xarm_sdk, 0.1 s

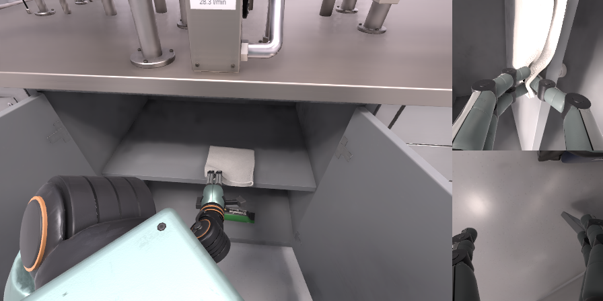R 328 -237 288, 0 0 -100, 0 100 0, 126, tips 0 -75 146, 12 74 147, -12 74 147. L 349 403 439, 62 71 -32, -21 -24 -95, 0, tips 0 11 146, 12 -4 147, -12 -5 147. Head 50 44. Camera 103 63 961, 46 55 -70, 76 -64 0
right.set_servo_cartesian([327.8, -237.5, 288.1, 180.0, -0.1, 180.0])
right.set_gripper_position(850)
right.move_thumb(0.0, -74.9, 145.6)
right.move_index(11.5, 73.6, 146.7)
right.move_middle(-11.5, 73.6, 146.7)
left.set_servo_cartesian([348.8, 402.7, 438.7, -108.5, -0.1, -41.1])
left.set_gripper_position(0)
left.move_thumb(0.0, 10.7, 146.4)
left.move_index(11.5, -4.3, 147.4)
left.move_middle(-11.5, -4.7, 147.0)
head.move(49.9, 44.1)

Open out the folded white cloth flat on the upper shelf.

right.set_servo_cartesian([327.9, -237.4, 288.1, 180.0, -0.1, 180.0])
left.set_servo_cartesian([348.6, 401.9, 421.0, -103.5, -0.2, -47.6])
left.move_thumb(0.0, -15.0, 132.3)
left.move_index(11.5, 16.0, 136.7)
left.move_middle(-11.5, 15.0, 136.5)
